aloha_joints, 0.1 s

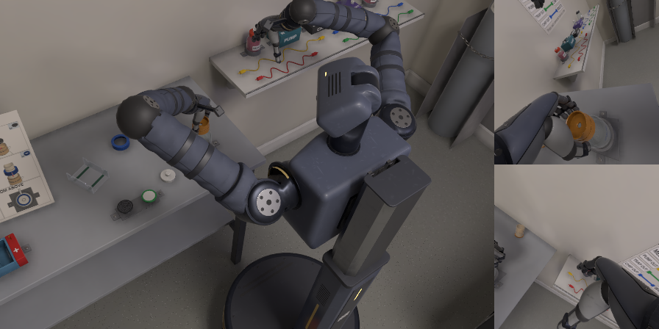R joints 105 40 -72 111 -105 99 -113, 511 -131 1133, 0 0 -100, 100 0 0, 96, tips 15 -12 123, 21 106 124, 4 106 125, -13 107 122, -28 104 102. L joints 133 34 -146 114 113 -16 4, 502 111 940, 0 0 -100, -60 80 0, 60, tips 15 -9 124, 21 -84 125, 4 -84 125, -12 -84 122, -28 -86 109. Torso joints 636. Base. Camera -382 665 2063, 47 -41 -78, -58 -81 8
[2.314, 0.587, -2.554, 1.994, 1.964, -0.279, 0.070, 0.62, 0.015, -0.009, 0.124, 0.021, -0.084, 0.125, 0.004, -0.084, 0.125, -0.012, -0.084, 0.122, -0.028, -0.086, 0.109, 1.829, 0.693, -1.250, 1.939, -1.826, 1.734, -1.965, 1.00, 0.015, -0.012, 0.123, 0.021, 0.106, 0.124, 0.004, 0.106, 0.125, -0.013, 0.107, 0.122, -0.028, 0.104, 0.102, 0.636, 0.000, 0.000, 0.000]

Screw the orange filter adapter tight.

[2.340, 0.562, -2.565, 2.048, 1.528, -0.294, 0.654, 0.62, 0.015, -0.009, 0.124, 0.021, -0.084, 0.125, 0.004, -0.084, 0.125, -0.012, -0.084, 0.122, -0.028, -0.086, 0.110, 1.829, 0.694, -1.250, 1.939, -1.825, 1.734, -1.965, 1.00, 0.015, -0.012, 0.123, 0.021, 0.106, 0.124, 0.004, 0.106, 0.125, -0.013, 0.107, 0.122, -0.028, 0.104, 0.102, 0.635, 0.000, 0.000, 0.000]
